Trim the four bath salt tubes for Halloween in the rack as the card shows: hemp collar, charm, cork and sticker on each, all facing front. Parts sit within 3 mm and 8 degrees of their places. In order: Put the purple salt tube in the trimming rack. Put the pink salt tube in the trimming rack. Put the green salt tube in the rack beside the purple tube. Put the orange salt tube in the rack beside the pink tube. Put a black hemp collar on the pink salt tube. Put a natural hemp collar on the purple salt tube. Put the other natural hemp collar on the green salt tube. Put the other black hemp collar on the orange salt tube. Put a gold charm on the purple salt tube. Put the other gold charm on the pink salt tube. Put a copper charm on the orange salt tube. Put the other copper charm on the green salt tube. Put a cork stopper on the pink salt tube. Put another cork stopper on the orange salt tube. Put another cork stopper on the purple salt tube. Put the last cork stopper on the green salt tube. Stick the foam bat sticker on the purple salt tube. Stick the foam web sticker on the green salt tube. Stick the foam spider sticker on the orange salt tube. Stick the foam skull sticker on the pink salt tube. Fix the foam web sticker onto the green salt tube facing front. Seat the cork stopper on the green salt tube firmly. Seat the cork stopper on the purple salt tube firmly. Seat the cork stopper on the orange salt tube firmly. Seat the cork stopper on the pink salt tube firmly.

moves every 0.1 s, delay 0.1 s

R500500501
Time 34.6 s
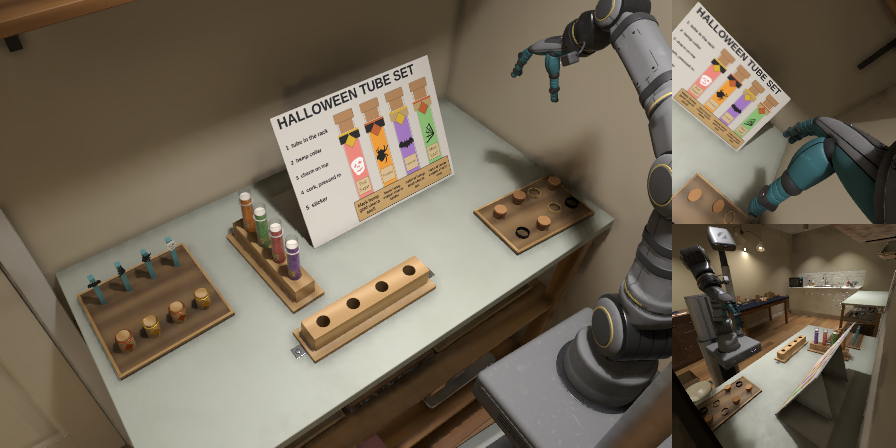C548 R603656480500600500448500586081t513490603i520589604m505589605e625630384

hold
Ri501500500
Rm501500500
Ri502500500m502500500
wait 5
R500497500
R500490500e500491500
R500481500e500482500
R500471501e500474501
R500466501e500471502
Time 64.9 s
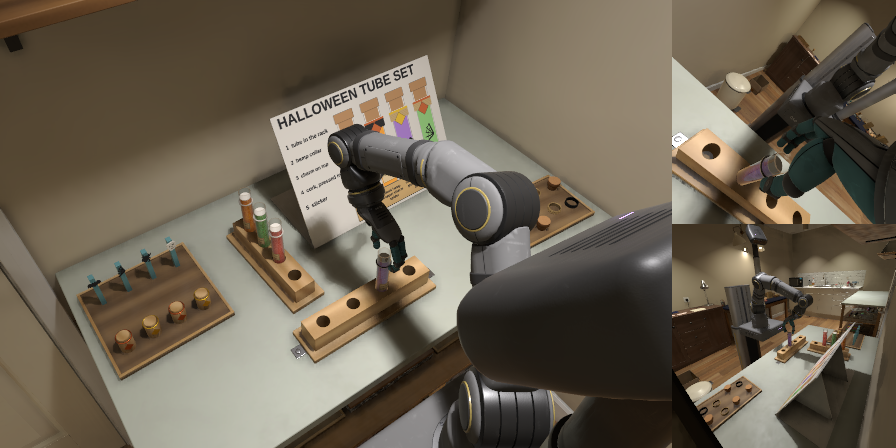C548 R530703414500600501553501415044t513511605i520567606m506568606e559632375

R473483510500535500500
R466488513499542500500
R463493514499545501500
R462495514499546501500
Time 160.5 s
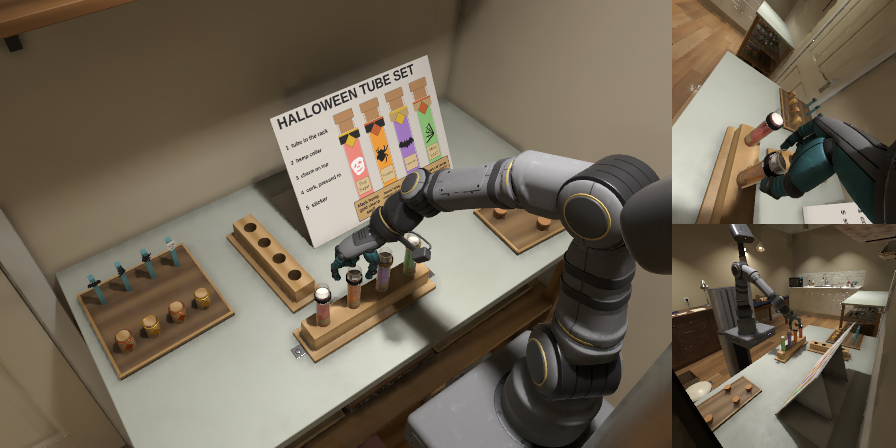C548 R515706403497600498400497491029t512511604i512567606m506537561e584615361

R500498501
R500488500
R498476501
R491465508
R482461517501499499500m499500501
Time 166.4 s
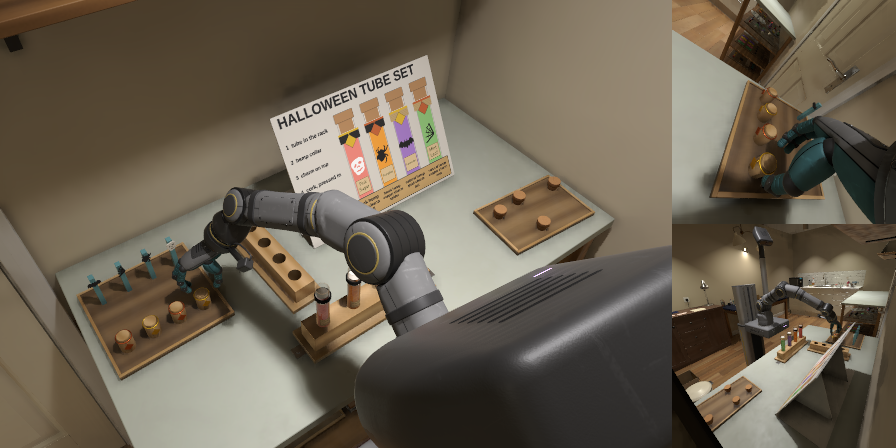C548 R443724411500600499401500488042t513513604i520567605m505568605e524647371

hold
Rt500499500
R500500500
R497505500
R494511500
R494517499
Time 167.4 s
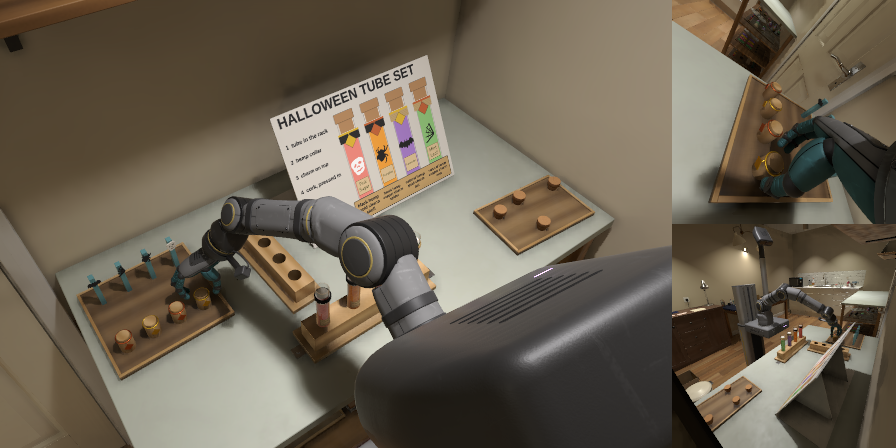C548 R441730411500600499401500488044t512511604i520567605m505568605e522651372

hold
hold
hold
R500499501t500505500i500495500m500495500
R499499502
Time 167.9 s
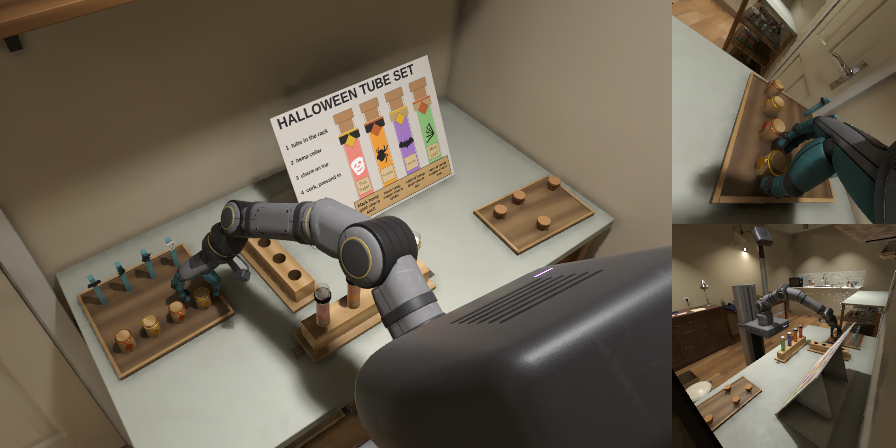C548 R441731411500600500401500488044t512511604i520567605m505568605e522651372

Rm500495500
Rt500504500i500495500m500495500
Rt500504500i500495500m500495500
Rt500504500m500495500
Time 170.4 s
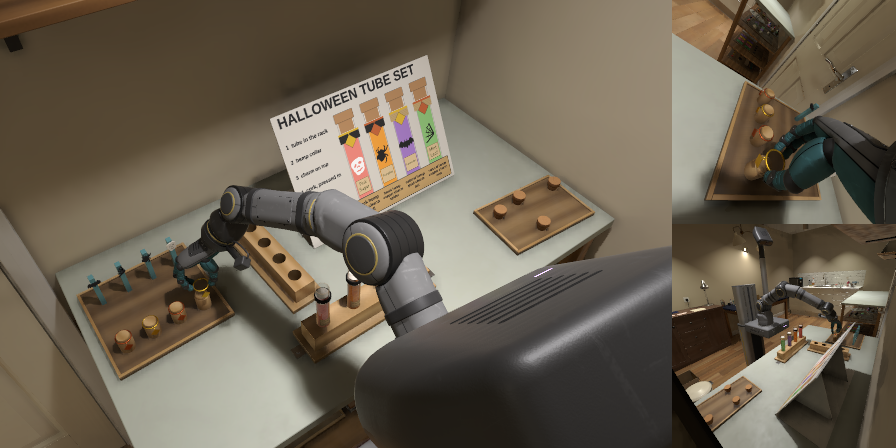C548 R443721411500600499401500488026t513519605i520558605m505557605e524647371

R556471504492500499500
R565470504491500499500
R569470503490501499500
R571470503490501499500
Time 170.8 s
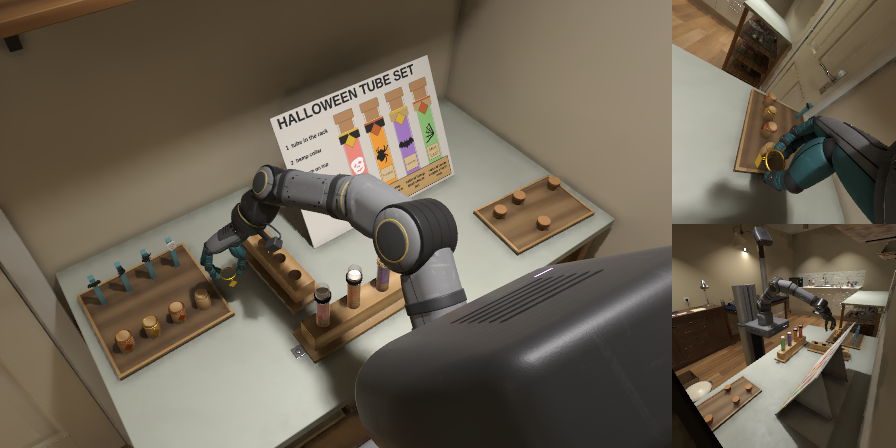C548 R459713412501600492401500489026t513519605i520558605m505557605e533639370

R572469504490500498500
R573471505489500498500
R575473505489500498500t499505499
R575476505489501499500
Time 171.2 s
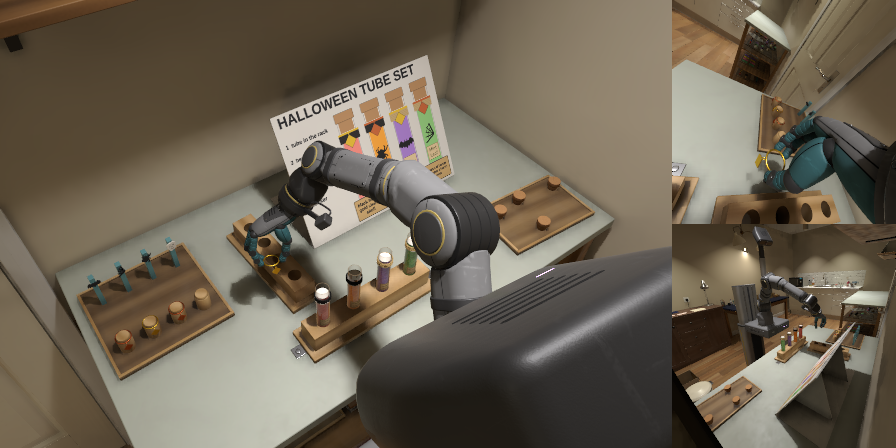C548 R480704413502598482401500490026t513519605i520558605m505557605e544633366

R575477505489501499500
R576479506490501499500
R577481507490500499500
R577486506490500499500
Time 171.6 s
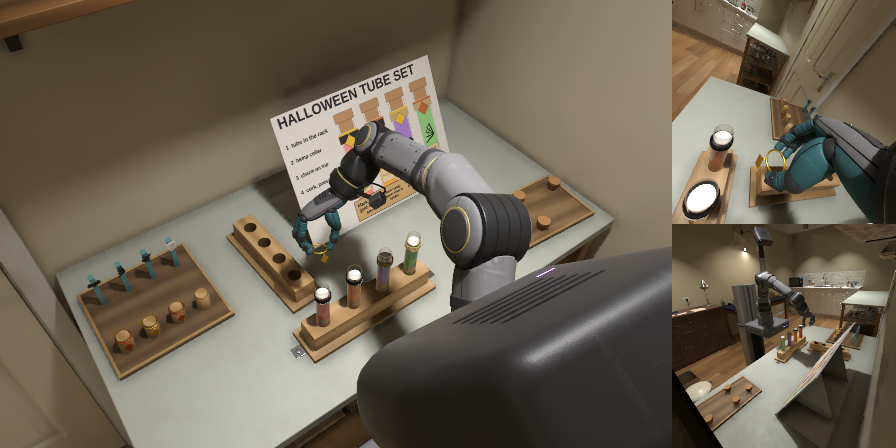C548 R503697414502596471400500491026t512519604i520558605m505558605e553630364

R573492504490500499500
R563498503491500499500
R550503503492500499500t501504500
R532505502
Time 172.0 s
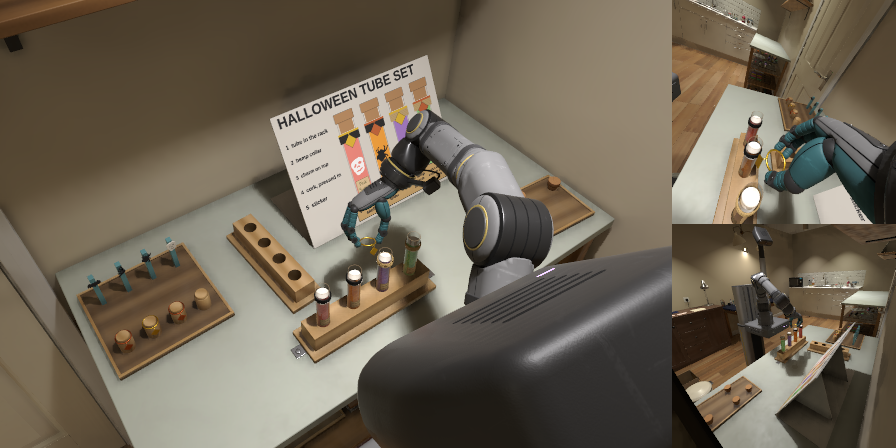C548 R524694415503593463400499491026t512519604i520558605m505558605e560631364

R517504502497500499500
hold
hold
hold
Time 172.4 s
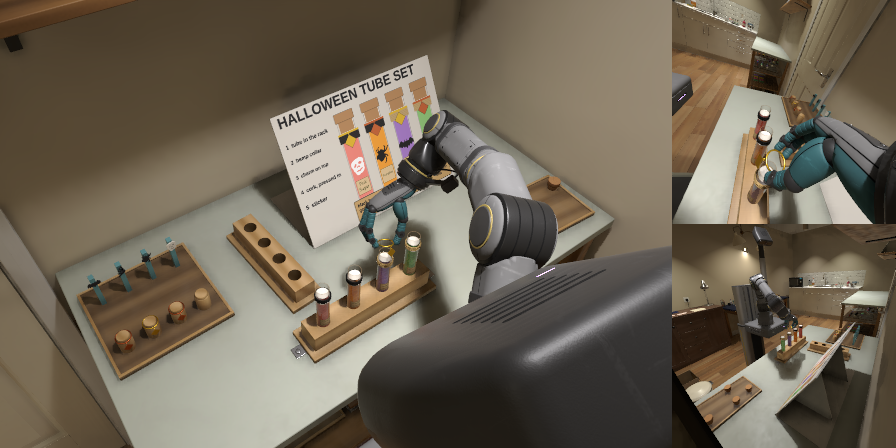C548 R530696416503591459400500491026t512519605i520558605m505558605e562633365

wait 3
Rt502505499
hold
hold
R500501501
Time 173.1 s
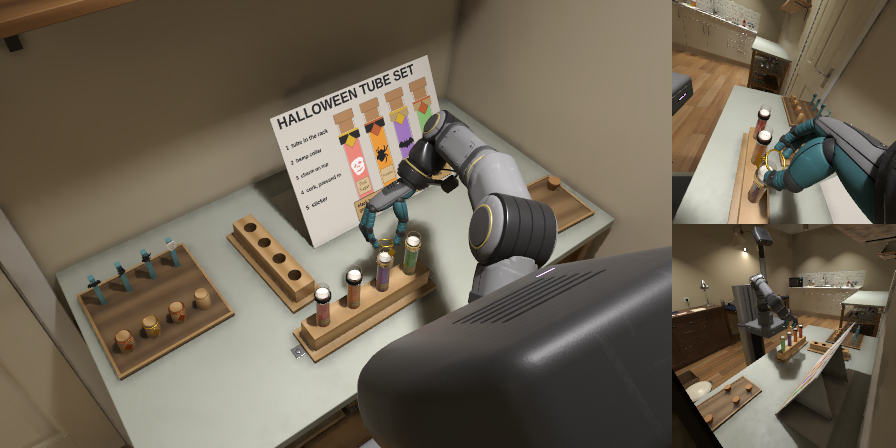C548 R530696416504591459400500491026t513519605i520558605m505558605e562633365

R500503501
R501506501501499500500
R501507500
R502508500501498501500
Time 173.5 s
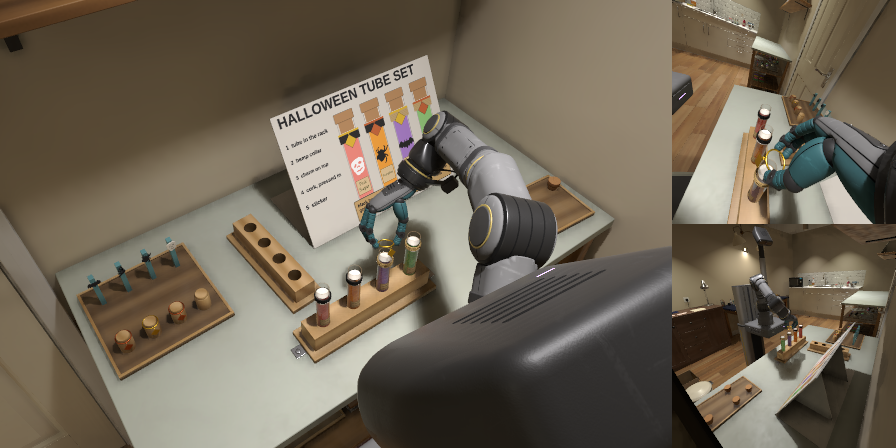C548 R530696416504591459400500491026t513519605i520558605m505558605e562634366

R502508500t499504499
R501508500
R500507499
R500506498
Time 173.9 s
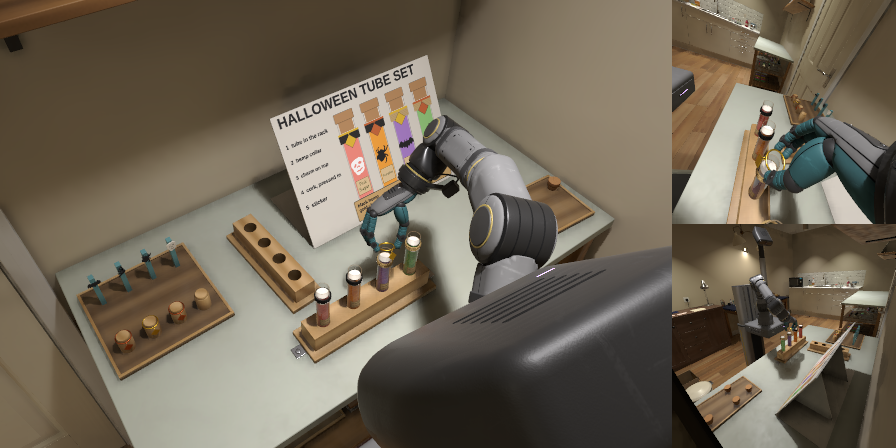C548 R531699416504592460401499489026t513519605i520558605m505558605e563634366

R500504496
R501502495501500500500
R501500494504500500500
R501500495508500501500
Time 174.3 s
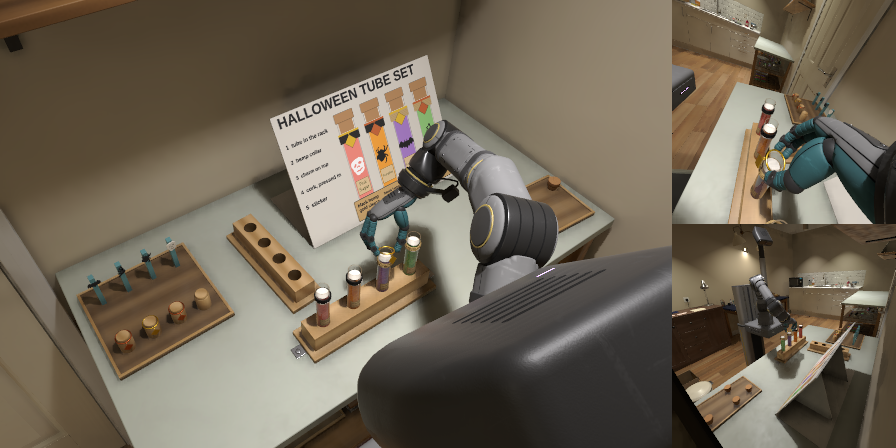C548 R531701415503592460401499489026t512519605i520558605m505558605e563634366

R500501495513500501500
R500502496518500502500
R501502496522500502500
R501502496525500503500
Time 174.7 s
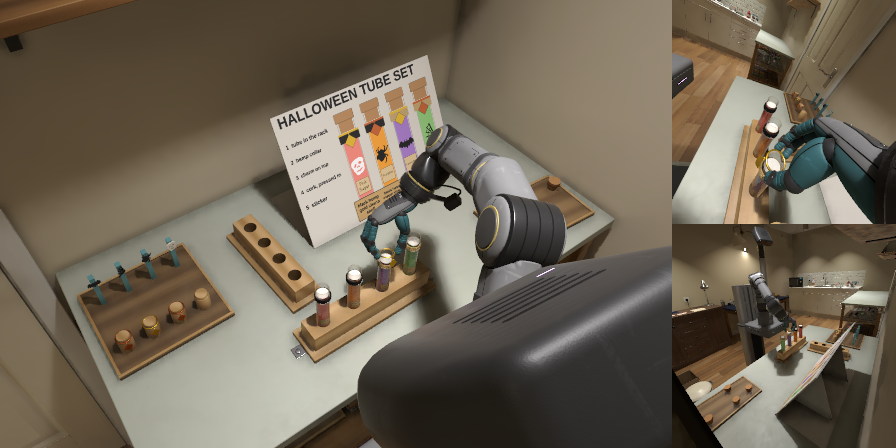C548 R531701414502595470401499489026t512519605i520558605m505558605e563630361

R501502497523500502500
R501503498520500502500
R500504500514500501500
R499506501
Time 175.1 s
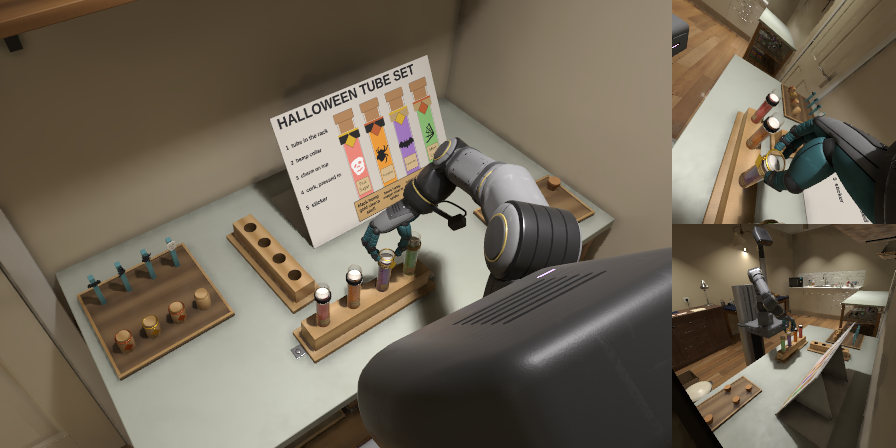C548 R531702414500600492401499489026t512519605i520558605m505558605e562623352

R499507502
R498507502
R498506502
hold
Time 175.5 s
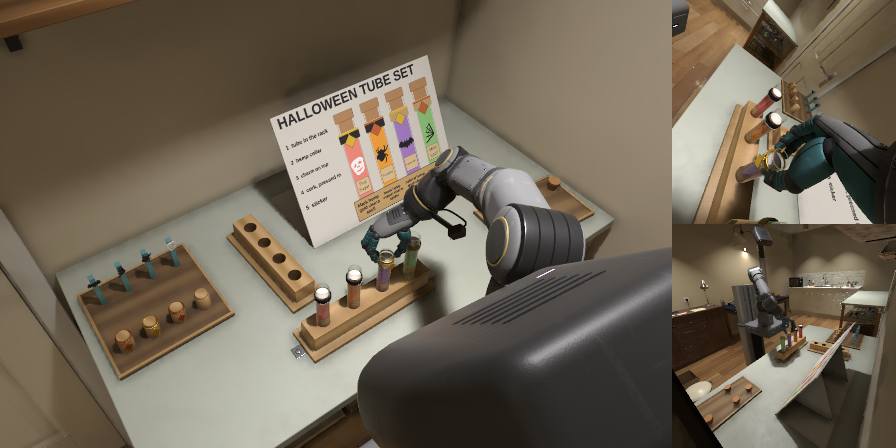C548 R531704414499600501401499489026t512519605i520558605m505558605e562622350

Rt501505499
hold
hold
Rt501503500i500498500m500499500
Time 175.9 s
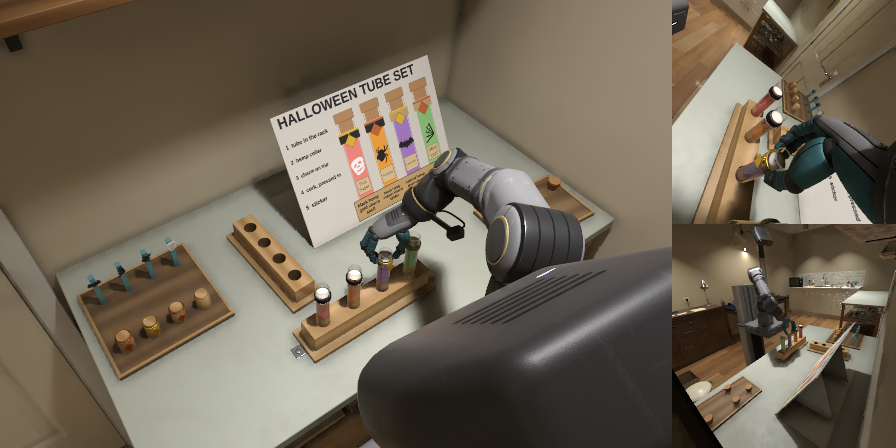C548 R530705414499600501401499489026t512519604i520558605m505558605e562622351

R500500500t500501500i500499500
Rt500499500i500501500m500501500
Rt500498500i500502500m500502500
Rt500498500i500503500m500503500
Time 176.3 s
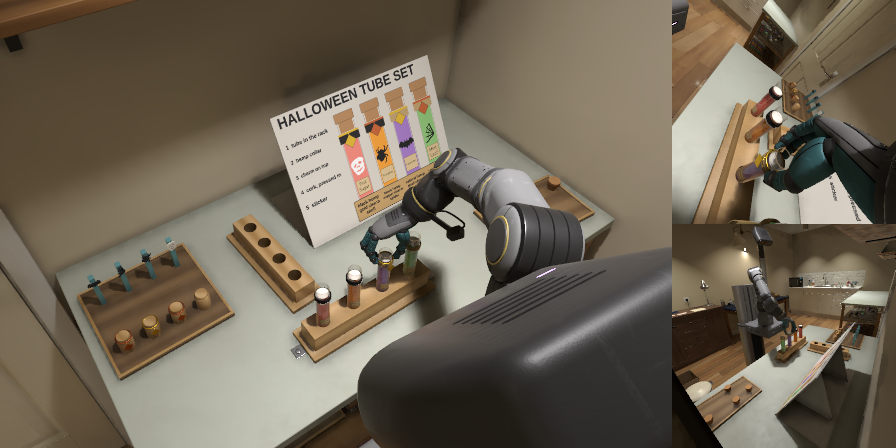C548 R530705414499600501401499489027t513518605i520559606m505558605e562622351

Rt500497500i500503500m500503500
Rt500494500i500507500m500507500
Rt500494500m500507500
hold
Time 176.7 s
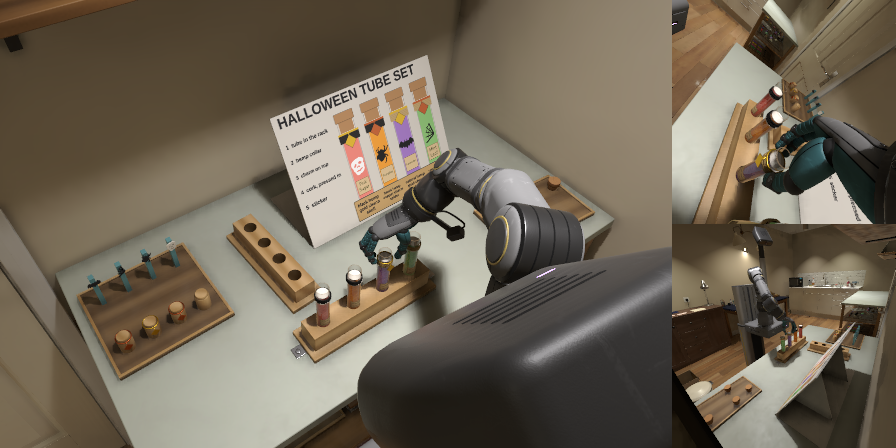C548 R530705414499600501401499489034t512515605i520563606m505562605e562622351

hold
hold
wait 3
R500496500
R500485500
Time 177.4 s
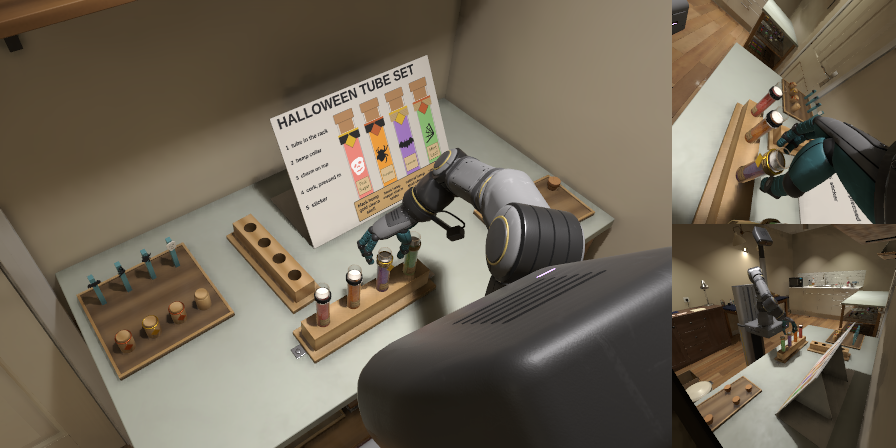C548 R530705414499600501401499489044t512511605i520567606m505567605e562622351

R495474498500501500500
R480467496500502500500
R462465492500503500500
R447466488499503500500
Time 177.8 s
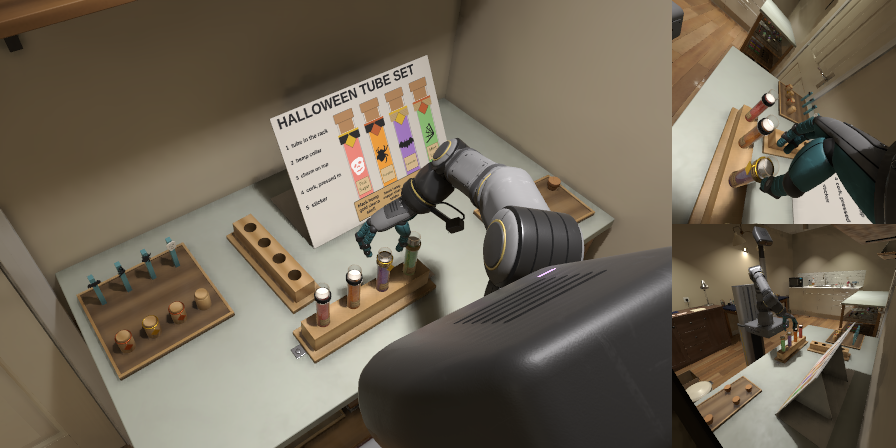C548 R528698414499600502400499490044t512511605i520567606m505567605e561621348

R438468485499504500500
R433469482499504500500
R429469482500505500500
R427469481500505500500
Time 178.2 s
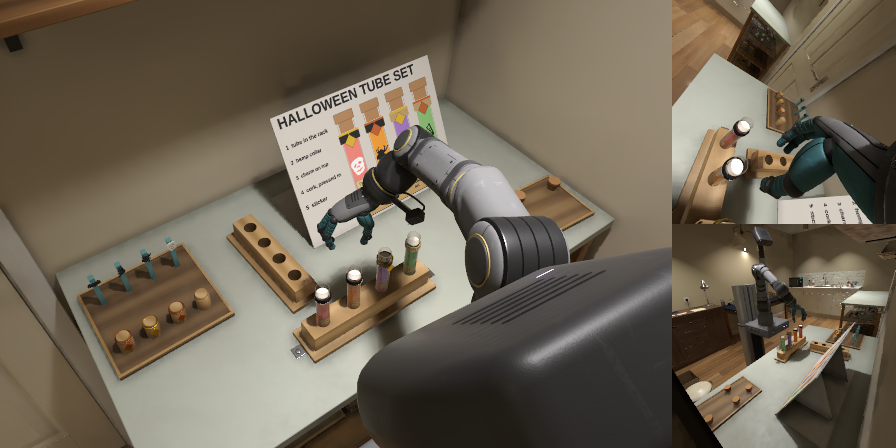C548 R510688409500600501400500494044t512511605i520567606m505567605e555617342

R425469482500505500500
R425470481500504501500
R426471480500504501500
R427472480500504501500
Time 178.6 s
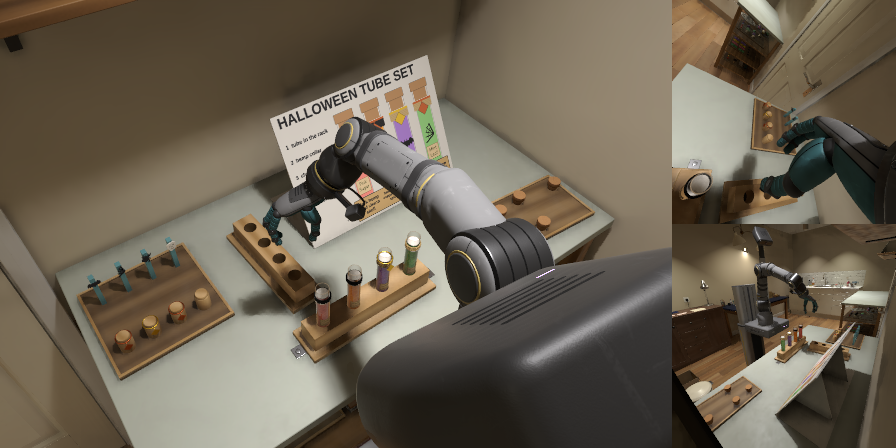C548 R491680404501600501400501499044t512511605i520567606m505567605e549616338

R429472480499505501500
R429472480499505501500
R429473481500505501500
R429476482500505500500
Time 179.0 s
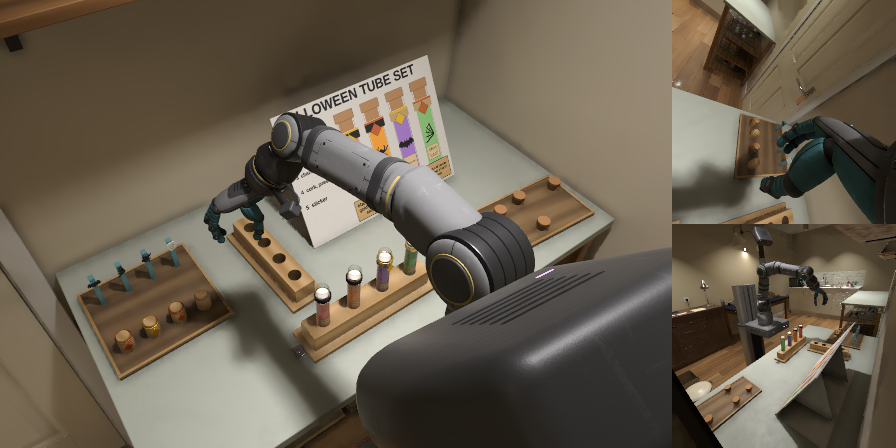C548 R466670397500600500400500504044t512511605i520567606m505567605e545617340

R432480483500504500500
R440485487500504501500
R453490490500503501500
R471495494
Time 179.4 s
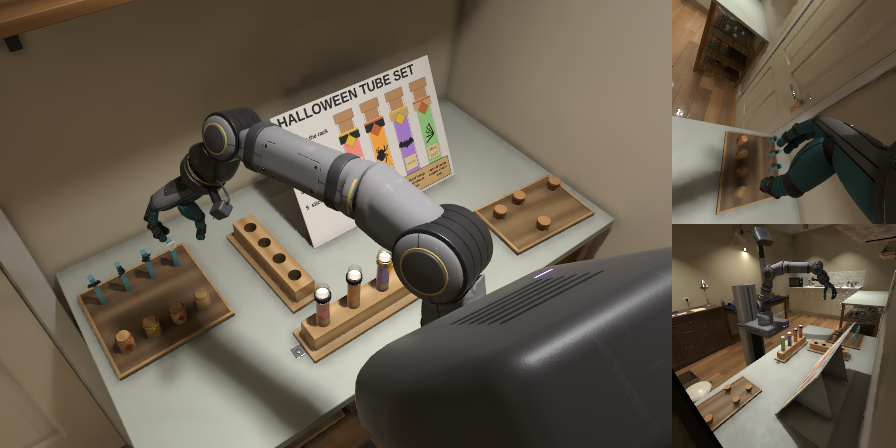C548 R448665393501600500400501507044t512511605i520567606m505567605e537620347

hold
R495499500
hold
hold
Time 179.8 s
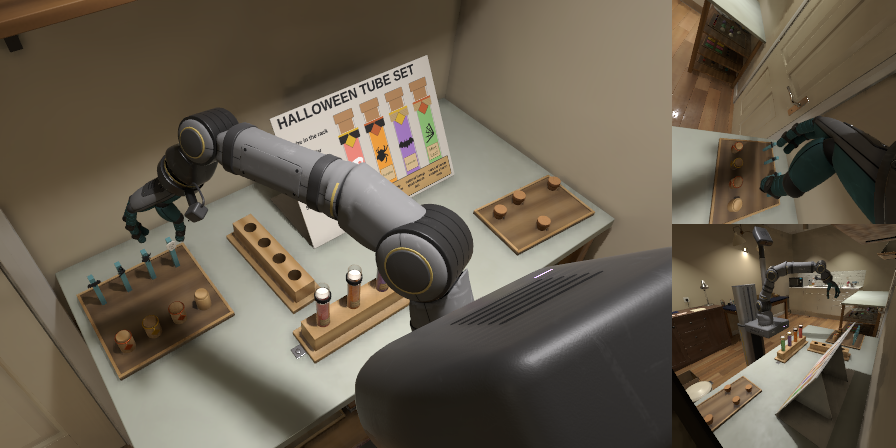C548 R441664391500600500400500509044t512511605i520567606m505567605e532623349

hold
R500500500
R501505500e501506501
R501513500e501514501
R501524501e501523501
R501532501e501528501
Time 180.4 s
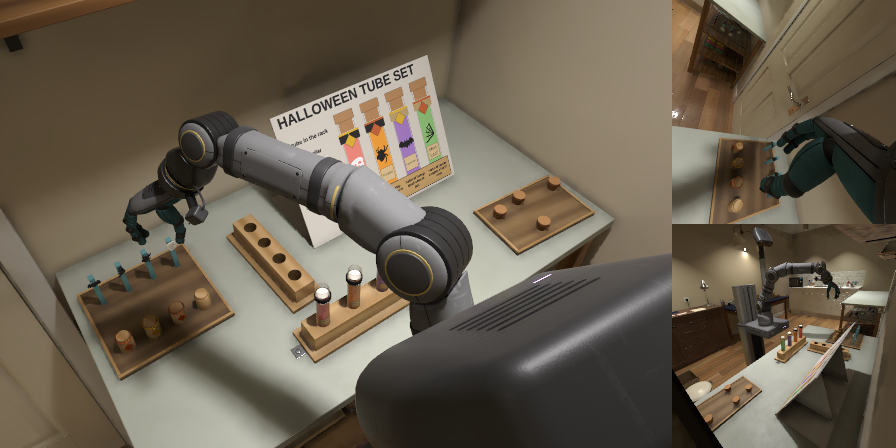C548 R441666391500600500400500509044t512511605i520567606m505567605e532624349

R500535501e501530501
R500533501e500530500
R500530501e500530500
R501529500e500530500
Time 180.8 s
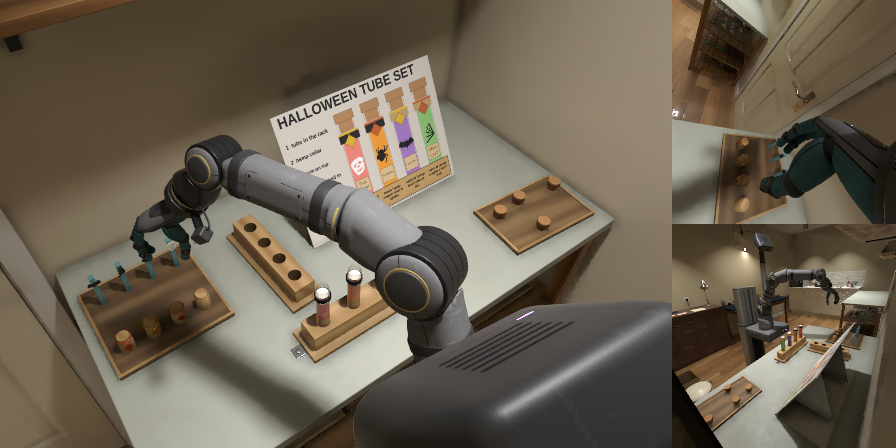C548 R440676391500600500400500509044t512511605i520567606m505567605e533632349

R501528500e500530500
R501525500e500530500
R500518501e499525500
hold
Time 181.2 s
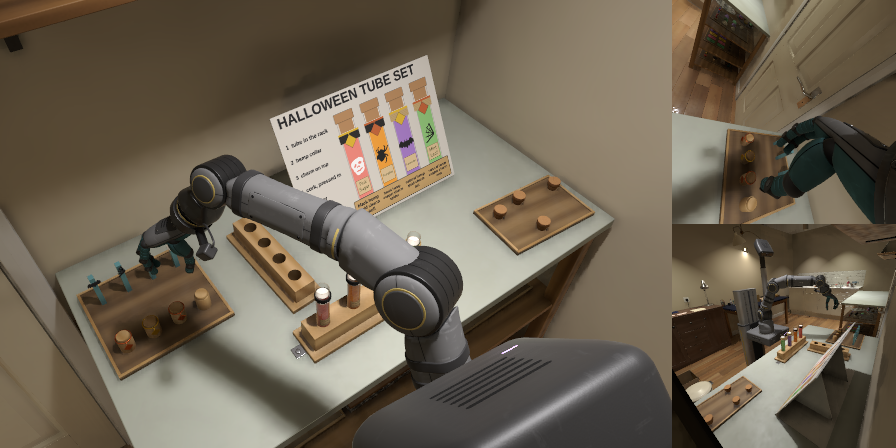C548 R441684391500600500400500509044t512511605i520567606m505567605e533641349

hold
hold
hold
R498509506
R495518512
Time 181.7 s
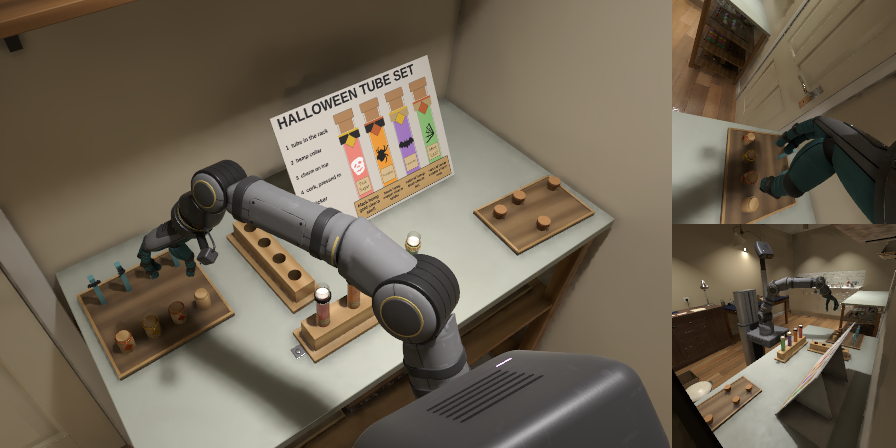C548 R440686391500600500400500509044t512511605i520567606m505567605e532645349

R492535518
R490548522
R489559522
R488564522
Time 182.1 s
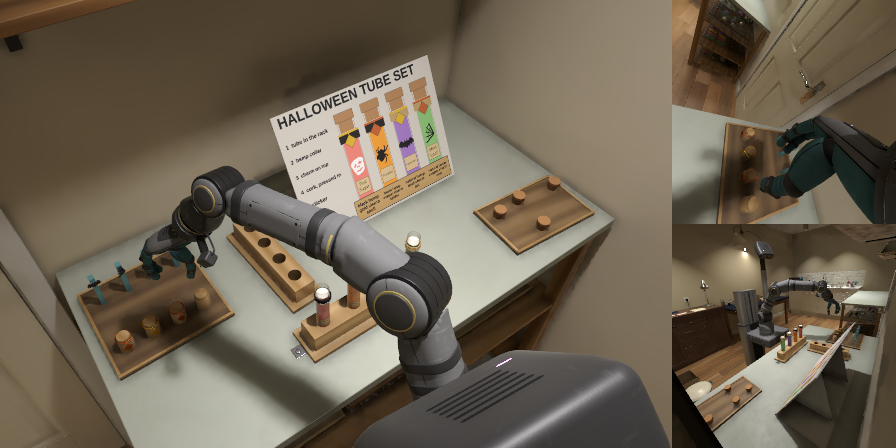C548 R438694395500600500400500509044t512511605i520567606m505567605e530648353

R488564520
R489560518
R490551512
R492541507
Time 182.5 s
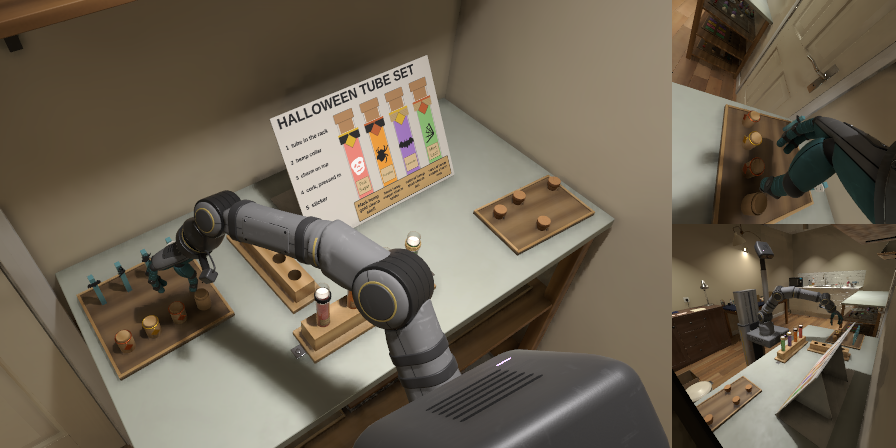C548 R435713401500600500400500509044t512511605i520567606m505567605e526655360

R495527503
hold
hold
hold
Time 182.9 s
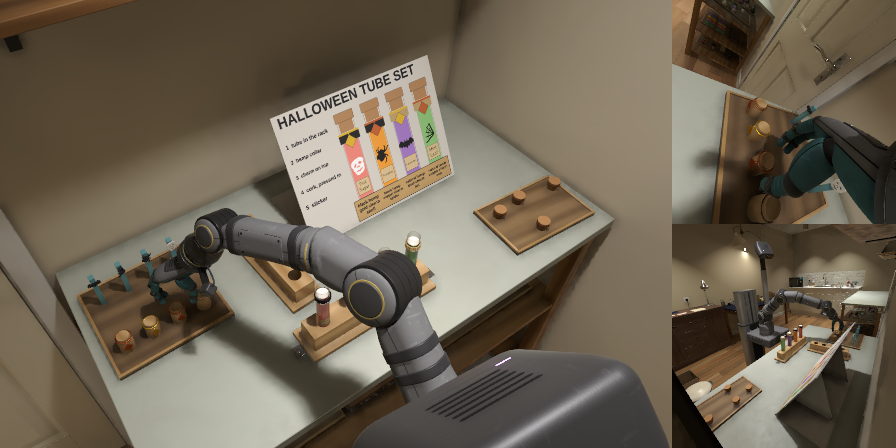C548 R432723403500600500400500509044t512511605i520567606m505567605e524659363

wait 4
R502499500
hold
hold
hold
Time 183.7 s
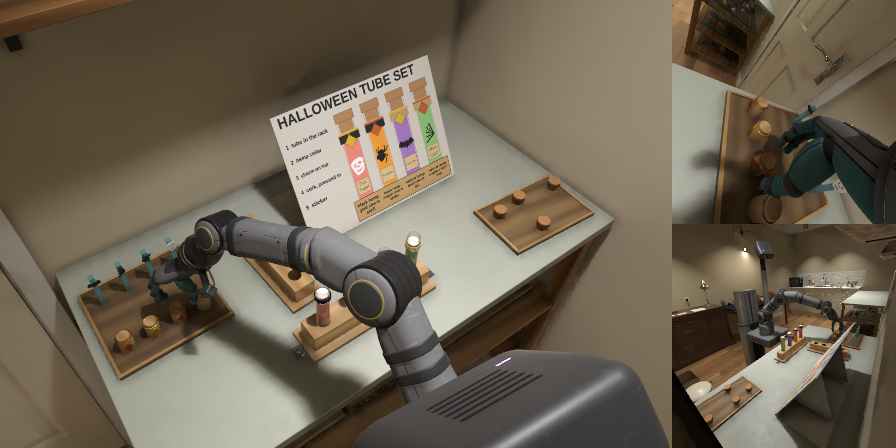C548 R433724403500600500400500509044t512511605i520567606m505567605e524659363

hold
R497504500
R493508500
R492512500
R493514501
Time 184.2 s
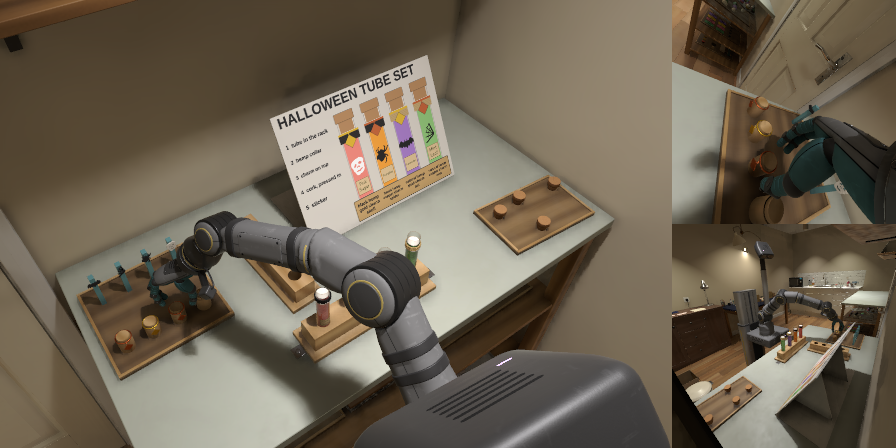C548 R432724403500600500400500509044t512511605i520567606m505567605e523660363

R496514502
R498515502
hold
R500506501
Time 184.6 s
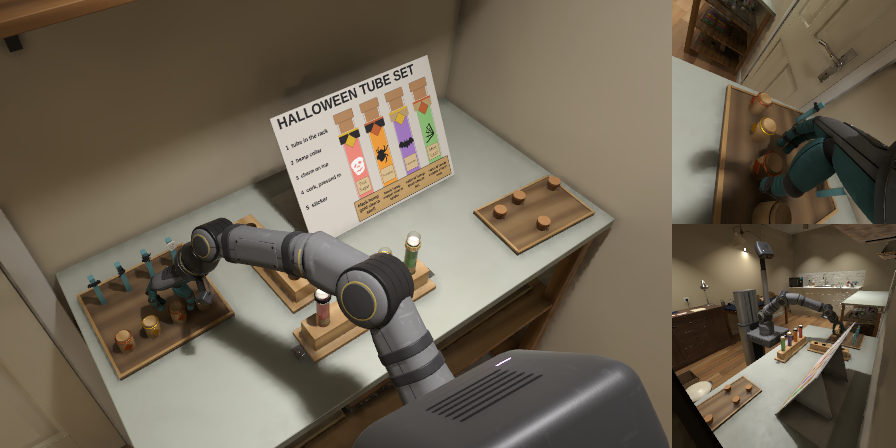C548 R430729403500600500400500509044t512511605i520567606m505567605e521662364

hold
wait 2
R500500499t500504500i500497500m500497500
Rt500507500i500495500m500495500
R500500498i500495500
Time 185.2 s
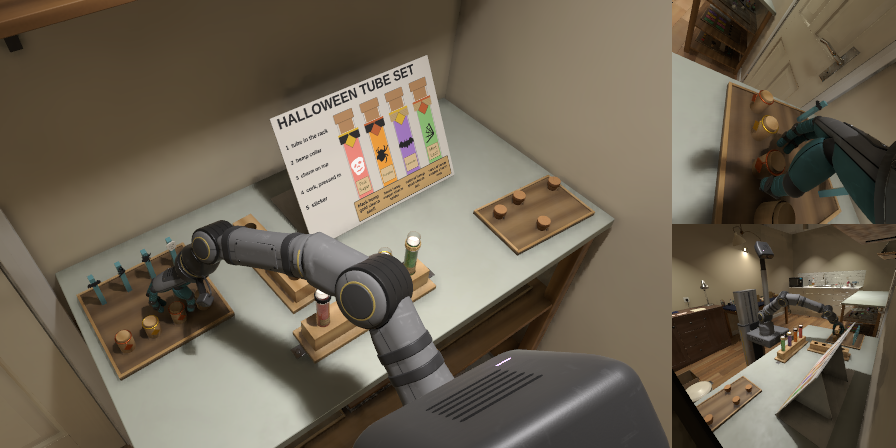C548 R430730403500600500400500509043t512511605i520567606m505567605e521663365

R500500499t500505500i500494500m500495500
Rt500505500i500494500m500495500
Ri500494500m500495500
Rt501500500i500494500m500495500
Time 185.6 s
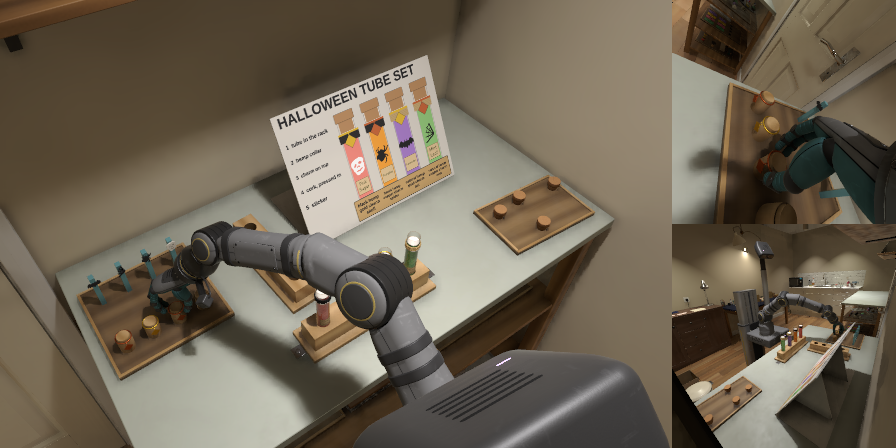C548 R430731403500600500400500509031t512518605i520561606m505562605e521663364

Rt500499500i499494500m500498500
Rt500505499i499498499
Rt500508498
Ri500499499m500499499
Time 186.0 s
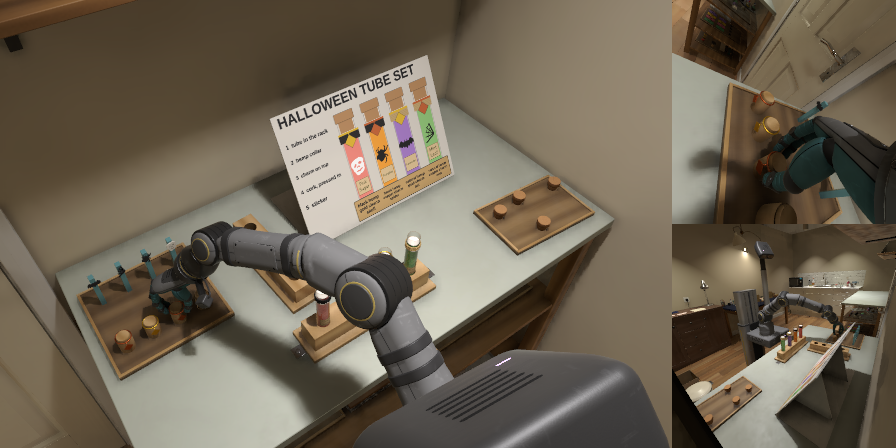C548 R430731403500600500400500509027t512517605i520555606m505558605e521663365

Rt501507499m500498499
hold
R500493500
R500487500
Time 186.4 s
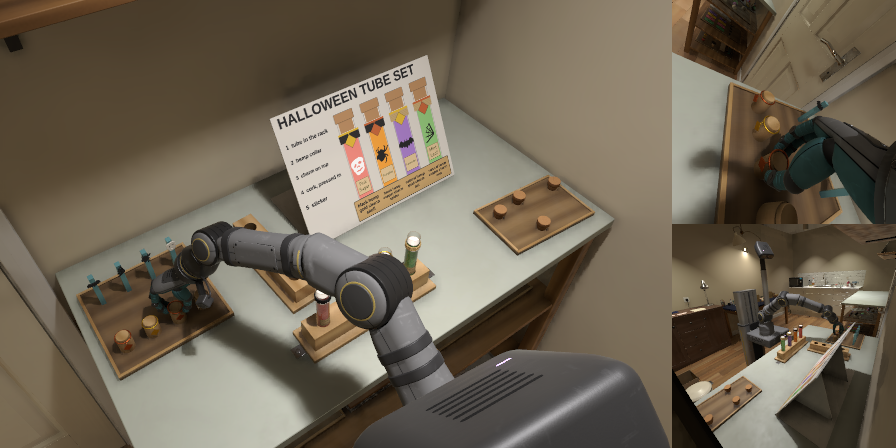C548 R430731403500600500400500509024t513520604i520556605m505558605e521663365

R500482500i499497500
R500481500
R502481501m500499500
R505480502t500501500i500499500m500499500
